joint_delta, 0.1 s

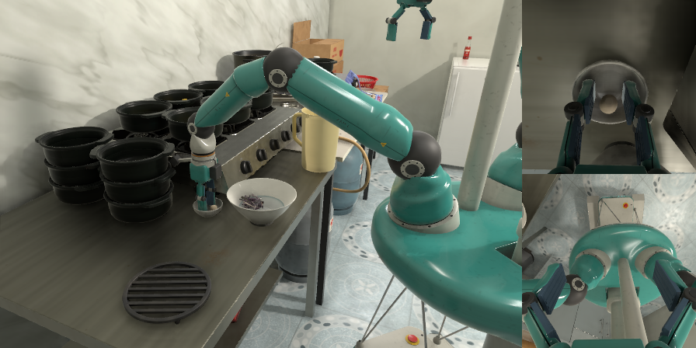R joints -59 25 64 -11 108 57, 299 56 463, 0 0 -100, 0 -100 0, 96. L joints 47 37 80 -18 49 8, 404 590 31, 0 0 -100, 71 -71 0, 32. Torso joints 510. Camera -548 777 566, 85 -32 -42, -35 -94 0

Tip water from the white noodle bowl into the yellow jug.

L497490501502510500500
